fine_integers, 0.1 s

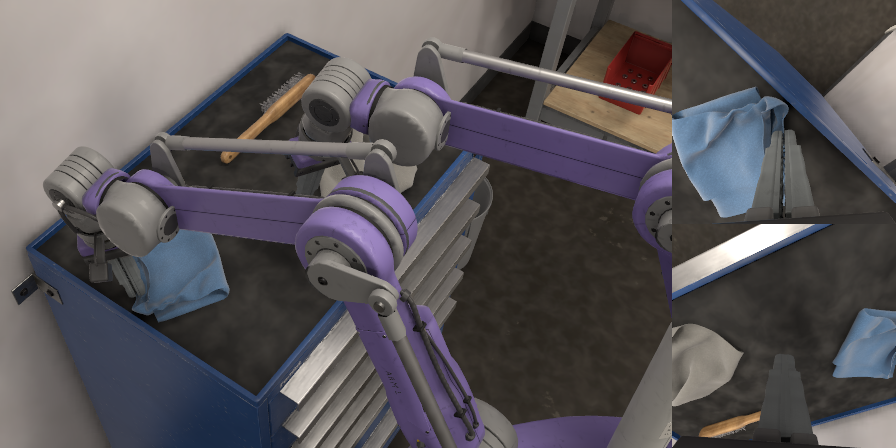R 399 298 1082, 20 15 -97, -31 95 9, 0. L 351 561 978, 1 -12 -99, -5 99 -12, 2. Camera -391 416 1974, 63 -13 -77, -18 -98 2
39930,29824,108245,-4376,28845,1782,0,35068,56109,97835,-868,31313,-1860,160

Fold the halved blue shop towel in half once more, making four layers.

39946,29856,108238,-4375,28846,1773,0,34623,56180,98311,-1667,30992,-3570,0
